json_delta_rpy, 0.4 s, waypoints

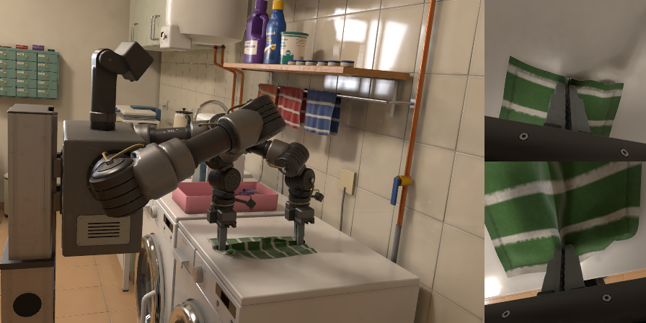R 407 37 864, 4 0 -100, 1 -100 0, 2. L 671 41 864, 11 0 -99, 2 -100 0, 3. Base. Camera -50 -1242 1375, 36 92 -18, 93 -35 8

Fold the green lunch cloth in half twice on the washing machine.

{"right": {"position": {"x": -1.5, "y": -1.1, "z": 14.0}, "rotation": {"roll": -0.2, "pitch": 0.1, "yaw": 0.1}, "grip": 0.00}, "left": {"position": {"x": 0.3, "y": -0.5, "z": 10.9}, "rotation": {"roll": 0.1, "pitch": 0.1, "yaw": 0.0}, "grip": 0.00}, "base": {"forward": 0.2, "left": 0.0, "turn_left": -0.1}}
